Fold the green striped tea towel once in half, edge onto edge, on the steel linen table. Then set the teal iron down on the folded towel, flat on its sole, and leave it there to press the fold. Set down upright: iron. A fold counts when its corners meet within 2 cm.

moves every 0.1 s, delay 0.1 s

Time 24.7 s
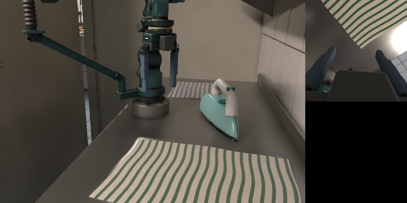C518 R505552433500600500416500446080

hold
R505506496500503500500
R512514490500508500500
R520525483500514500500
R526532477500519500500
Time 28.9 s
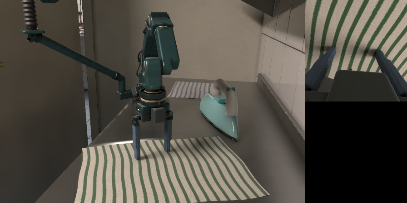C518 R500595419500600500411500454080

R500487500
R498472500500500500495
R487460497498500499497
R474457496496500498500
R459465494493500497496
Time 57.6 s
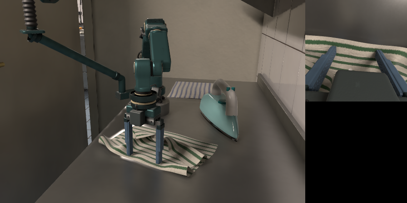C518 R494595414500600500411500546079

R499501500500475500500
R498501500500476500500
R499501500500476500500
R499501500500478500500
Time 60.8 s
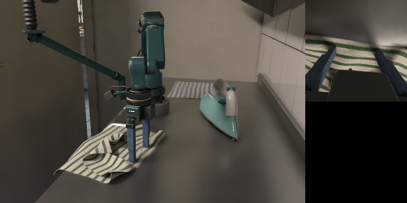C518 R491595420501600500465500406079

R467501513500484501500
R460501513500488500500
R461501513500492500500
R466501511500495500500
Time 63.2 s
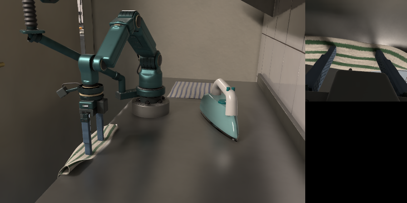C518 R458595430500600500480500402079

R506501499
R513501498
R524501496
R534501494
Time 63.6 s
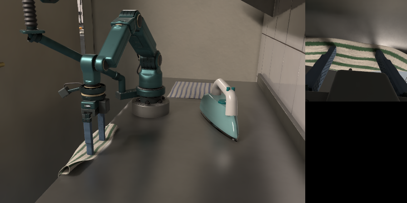C518 R460595430500600500480500402079

R541501493
R545501492
R546501491
R547501491
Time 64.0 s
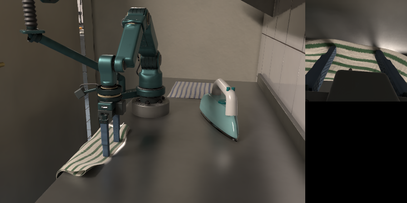C518 R475595427500600500480500402079

R547501492
R547501492
R548501492
R548501491
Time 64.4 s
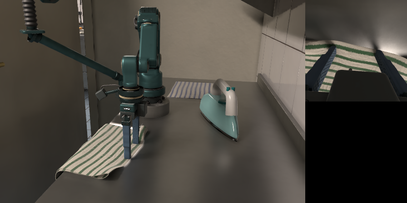C518 R489595424500600500480500402079

R547501492
R545501492
R539501493
R532501494
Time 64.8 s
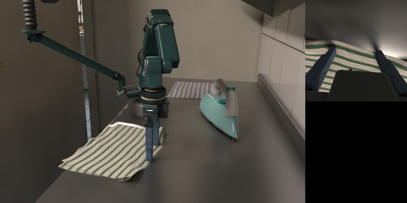C518 R503595421500600500480500402079

R521501496
hold
hold
hold
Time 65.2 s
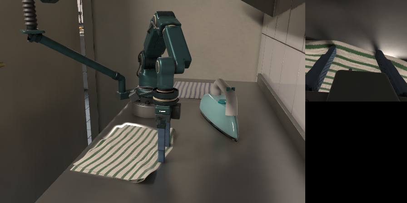C518 R508595420500600500480500402079

hold
R501492500
R500482501500501500500
R499467503500504500500
R497457505500508500500
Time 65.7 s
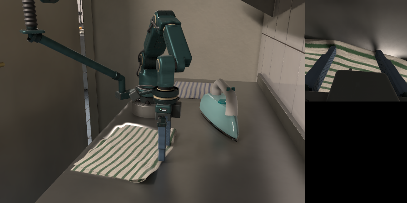C518 R508592421500600500480500402079

R494460510500515500500
R491469514500520500496
R489478517500523500500
R489482518500525500497
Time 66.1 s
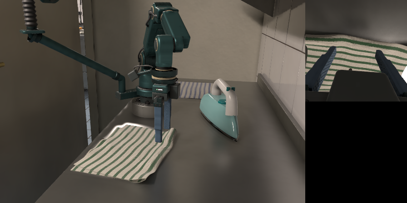C518 R507580423500600500467500406076

R489483519500525500500
R489484519501525500497
R488484519501525500500
R488484518501525500500
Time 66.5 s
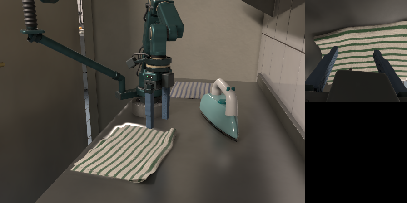C518 R503575429500600499442500418070

R488484518500525500500
R489484518500525500496
R489484519500525501500
R489484519501525501500
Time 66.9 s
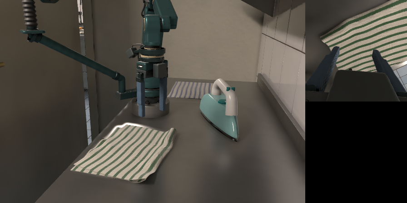C518 R499569435501600499422500438066

R488484519501525500500
R488483518501525500496
R489483518500525500500
R489483518500525500500
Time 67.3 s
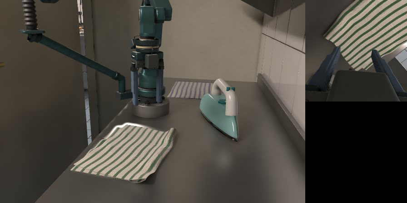C518 R496564441500600500408500462062

R489484519500525500500
R489484518500526500496
R489484518501526500500
R489484518501525500500
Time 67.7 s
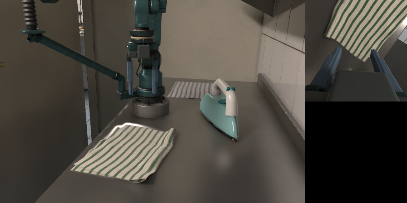C518 R492558448500600499400500493058

R490486516501522500500
R491488514500518500500
R494492509500512500500
R497496505500507500497
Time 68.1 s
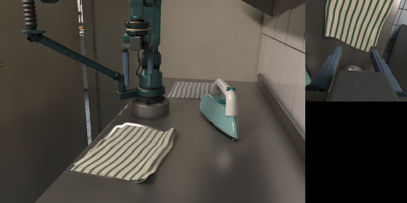C518 R489553453500600500402500518058

R499499502501503500497
hold
R500500500
hold
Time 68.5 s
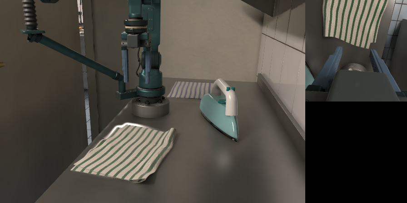C518 R488553454500600500402500522055

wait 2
R496511504500494500503
R492524508499488500504
R488537512500482500500
R486544514500479500500
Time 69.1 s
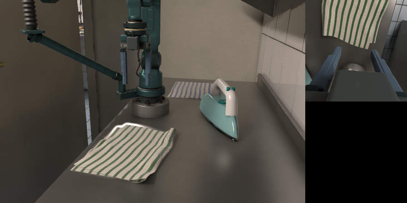C518 R487556455500600500401500517059

R485547516500477501500
R485549516500476501504
R485549517500476500500
R485548516500476500500
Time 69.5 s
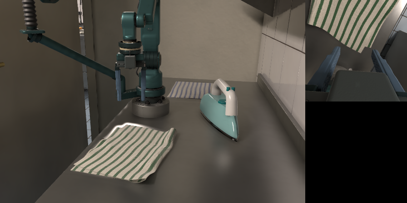C518 R482572460500600500401500489063

R486543515500479500500
R488536513500482501500
R492524509500488501500
hold
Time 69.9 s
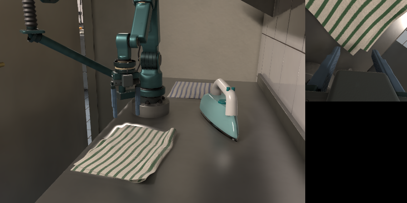C518 R478585464500600500405500468063

hold
R499501500
hold
hold
R500509500500498500500
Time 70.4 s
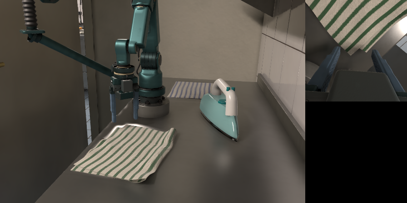C518 R477588465500600500407500463063

R500517501500496500500
R500520501500495500500
R499518501500496500495
R498511500
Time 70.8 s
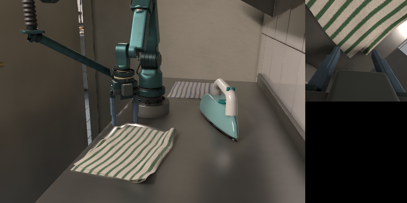C518 R477592466500600500408500460063

R497506499500499500489
R496502498
R495502498499500500490
R495502498499500500490
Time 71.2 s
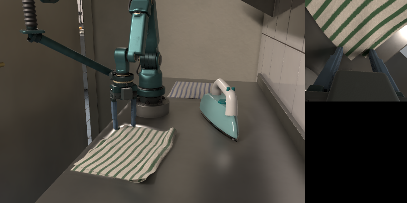C518 R476595465500600500409500458043

R496501498500500500504
hold
hold
hold
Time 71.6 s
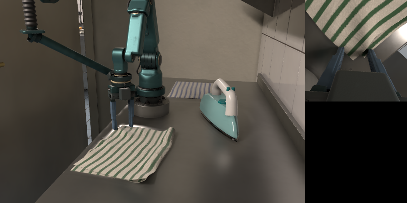C518 R475595465500600500409500458046

hold
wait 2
R498501499500500500490
R496501499500500500490
R495502498500500500490
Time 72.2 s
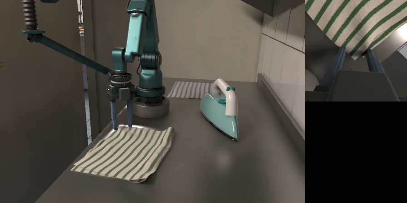C518 R475595465501600500409501458037

R495501498
R497501499500500501490
hold
R499502500500500501510
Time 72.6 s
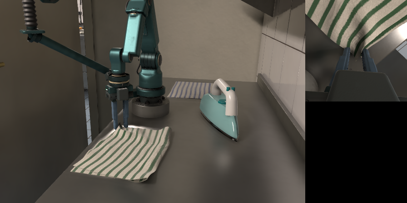C518 R474595464500600500409500458023

hold
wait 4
R500499500
R500497500
R500496499
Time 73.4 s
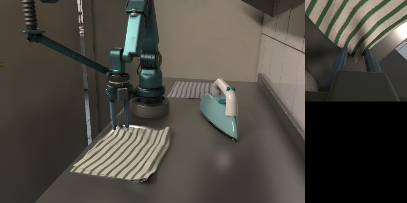C518 R473595464500600500409500458033

R500497499
hold
hold
R503490495504498501504
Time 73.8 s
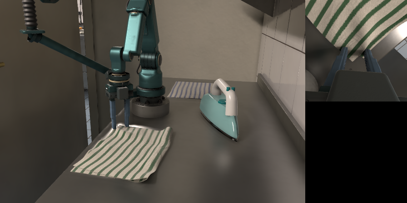C518 R473594464500600500409500458033

R507480489507496503514
R516471481507490503500
R525468475504485502507
R531475475501480500500
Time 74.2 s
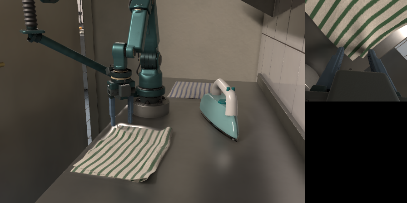C518 R475589461497600506411500454047

R533484477499477498507
R534492480498476497500
R534495481498475497507
R533496481498475497500
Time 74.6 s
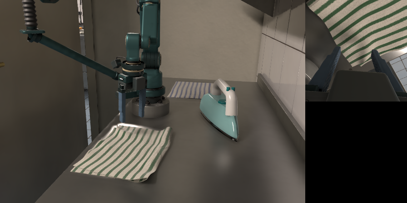C518 R485582453496600505425501434061

R533496481498475497507
R533496481498476497500
R534496480498476497505
R534498480498476498500
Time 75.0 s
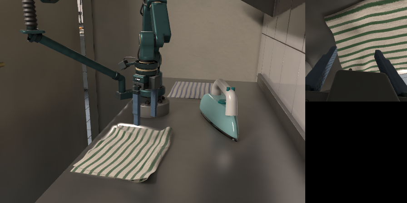C518 R496581447498600502446501416075

R534502480498476498500
R533509482498478498500
R529515484499481499500
R520513490500487499500
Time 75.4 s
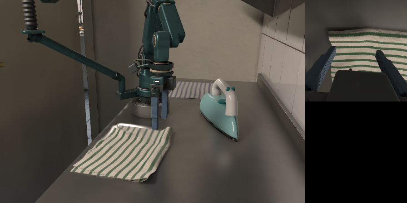C518 R507581440499600500470500405080

R511508494
R504503498
hold
hold
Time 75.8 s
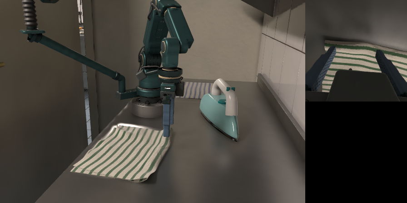C518 R512585438500600500481500402080

hold
R498505502
R497510504
R495514505
R494515504
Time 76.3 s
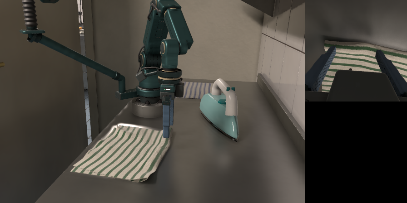C518 R512586438500600500481500402080

R493516503
R493516503
R493516502
R491515502
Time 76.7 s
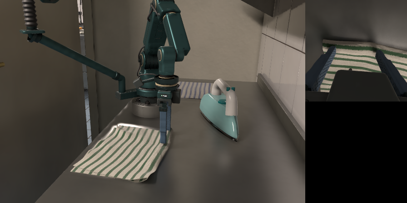C518 R510591439500600500481500402080

R486510500
R479506497500499500500
R470502495499497500500
R462502493499496500500
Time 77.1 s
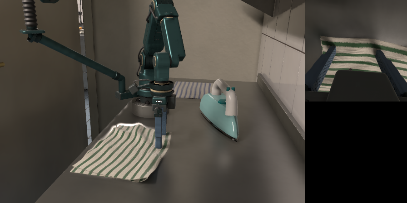C518 R506595440501600500481501402080

R457502493499496501500
R454502494500496501500
R453502497
R453502500
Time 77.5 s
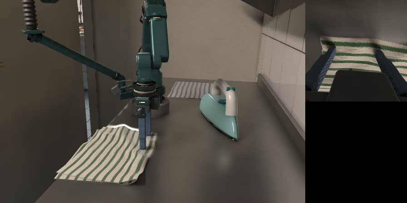C518 R493595438501600500485500401080

R453502503499498501500
R453502505
R453502507
R454502507
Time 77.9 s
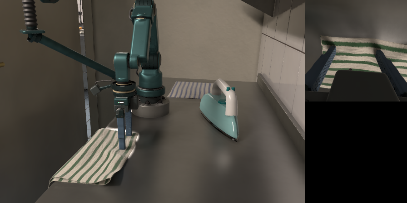C518 R476595438501600500487500401080

R459502506500499501500
R466502505
R478502504
R488502502
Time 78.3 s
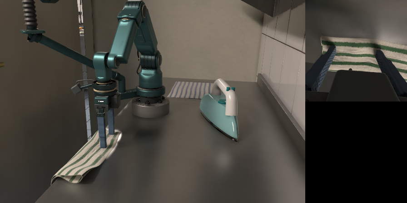C518 R465595440501600501488501401080

hold
hold
hold
hold
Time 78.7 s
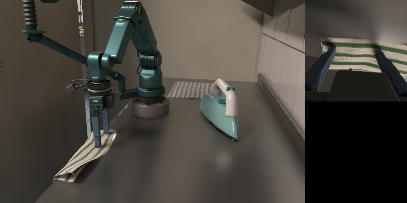C518 R462595441500600501488501401080

hold
R505502498499499500500
R511502497
R518502495
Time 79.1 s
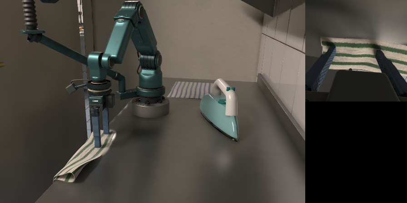C518 R462595441500600501488501401080

R523502494
R528502493
R531502492
R534502492
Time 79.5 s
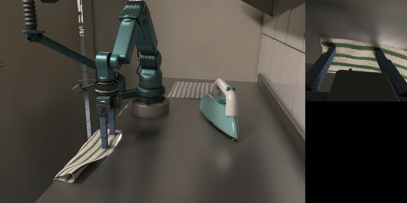C518 R469595439500600500489500401080

R534502492499499499500
R535502491
R535501491
R535501491
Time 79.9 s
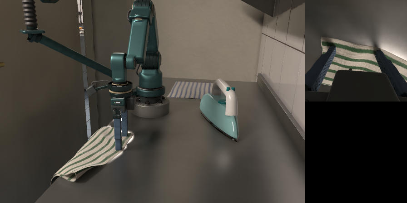C518 R480595436500600501490501401080

R535502491
R535502491
R535501491
R535501492
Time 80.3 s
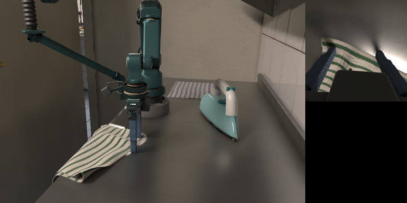C518 R489595434500600501490500400080

R535501492
R535501492
R534501491
R533501491
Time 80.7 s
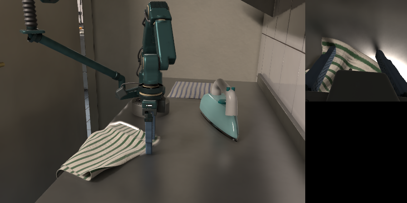C518 R500595431500600500490500400080

R532501492
R529501493
R525501494
R517501496
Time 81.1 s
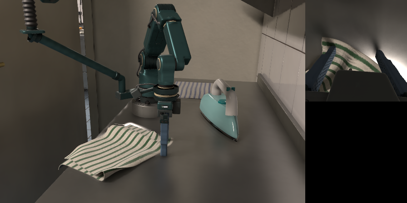C518 R510594428500600500490500400080

hold
hold
hold
hold
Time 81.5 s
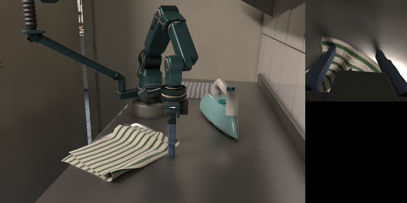C518 R514594428500600500490500400080

R501493500
R500483500
R499468501500503500500
R497458502500507500500
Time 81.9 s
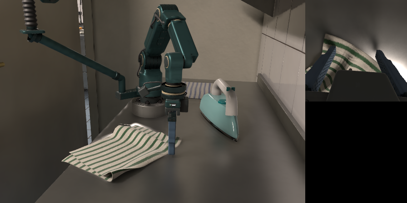C518 R514592428500600500490500401080

R494461505500514500500
R491470508500519500500
R489479509500523500500
R488484509500524500500
